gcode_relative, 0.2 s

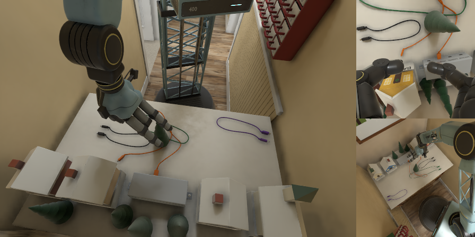R 616 -394 207, 3 2 -100, 60 80 3, 40, tips 0 -33 158, 30 125 157, 0 31 160, -30 123 159. Base. Camera 923 -321 676, -52 15 -84, 24 97 2

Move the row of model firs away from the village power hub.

G91 G1 X-3.9 Y45.0 Z7.1 A-0.9 B0.7 C-3.3 S40.7
